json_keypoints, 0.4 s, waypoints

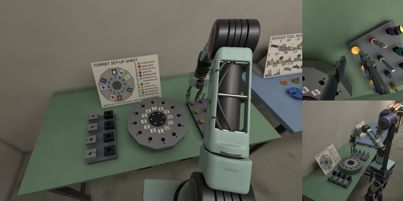R 594 -104 69, -1 1 -100, 0 -100 -1, 43. Base. Camera -2 137 724, 65 2 -76, 3 -100 0
{"arm": {"points": [594.8, -104.8, 188.8, 593.7, -72.5, 69.1, 593.9, -135.1, 68.6]}, "base": [0.0, 0.0, 0.000]}

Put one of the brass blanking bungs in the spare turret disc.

{"arm": {"points": [603.2, -117.0, 175.1, 603.2, -85.7, 55.1, 603.3, -148.3, 55.1]}, "base": [-0.2, 0.0, 0.000]}
